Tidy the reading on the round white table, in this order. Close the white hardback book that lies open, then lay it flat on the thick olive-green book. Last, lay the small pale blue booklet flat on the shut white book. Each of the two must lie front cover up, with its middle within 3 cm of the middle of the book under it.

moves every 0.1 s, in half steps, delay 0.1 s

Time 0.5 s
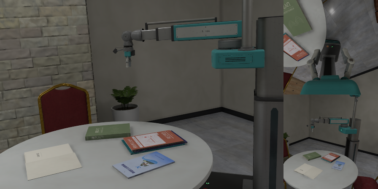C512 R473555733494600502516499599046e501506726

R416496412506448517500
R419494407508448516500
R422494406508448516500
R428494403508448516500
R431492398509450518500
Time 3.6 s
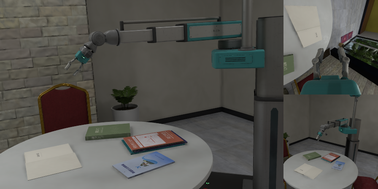C512 R415541589436571471436429471035e470506613

R500520500e500522498
R500528500e500528498
R500534500e500534498
R500542500e500540498
R500548500e498544499
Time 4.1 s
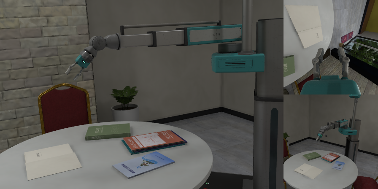C512 R415548589436571471436429471035e469515613

R500552500e497546497
R500558500e495544497
R500556500e497544497
R500554500e498544499
R500552500e500544500
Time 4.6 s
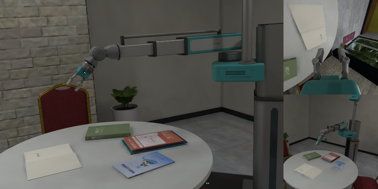C512 R415561589437572471434431470035e469528613

R500552500e500544498
R500552500e500544498
R500552500e500544500
R500552500e500544500
R500552500e500544500
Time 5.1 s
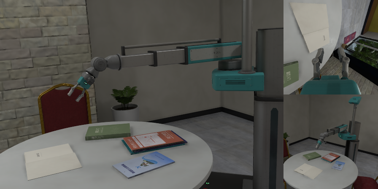C512 R415573589437572471435431470035e469538613

R500552500e500544500
R500552500e500544498
R500554500e500544498
R502552500e502544500
R502552500e502544500
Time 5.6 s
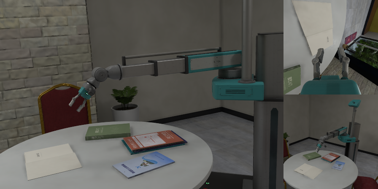C512 R415585589437572471434431470035e469550613

R500552502e500544500
R500552500e498544500
R500552500e500544498
R500552500e500544498
R500552500e500544498
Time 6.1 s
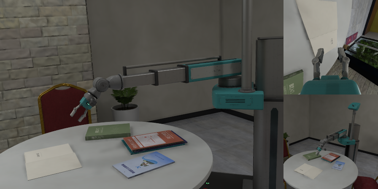C512 R415599589437572471435431470035e469565613

R500552500e500544500
R500554500e500544498
R500552500e500544500
R500552500e500544500
R500552500e500544500
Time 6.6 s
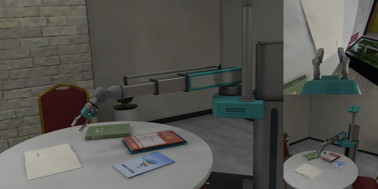C512 R415610589437572471434431470035e469575613

R500554500e500544498
R500550500e500544500
R500552500e500544500
R500552502e500544500
R500550500e500544500
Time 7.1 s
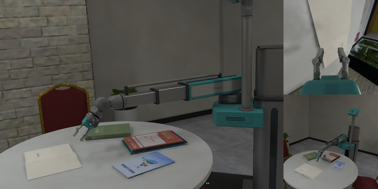C512 R415623589437572471435430470035e469588613

R500546500e502544500
R500540500e504544501
R500532500e504536501
R502522500e502524500
R502514500e502514500
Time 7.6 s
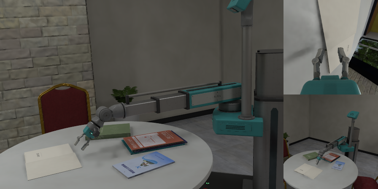C512 R415634589436571471436429471035e469600613

hold
hold
hold
hold
R490516494507500488500
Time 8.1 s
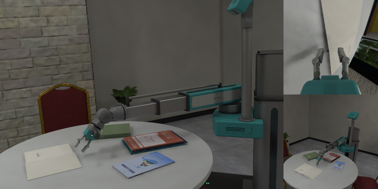C512 R415636589436571471436429471035e470601613

R481530490513500476500
R479532489513500476500
R485522491508500482500
R482510488503500489500
R474502486
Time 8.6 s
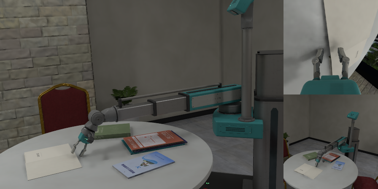C512 R411641586449583477425444466035e458601607

R467502484
R469500485
R479496489498500507500
R486492495494500510500
R494490500490506509500
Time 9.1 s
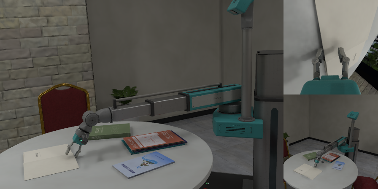C512 R405641583447582476426442466035e454601605

R497488503486514503500
R497490503482522501500
R495490503477528498500
R495492505474530496500
R493492506472532495500
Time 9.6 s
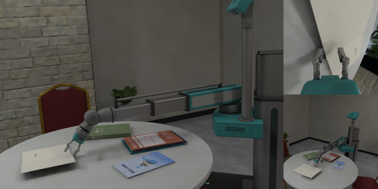C512 R404639584441576473422438493035e455601607

R494490508470534495500
R493490506470532495500
R492490508471532493500
R492492508469532493500
R492492508469530493500
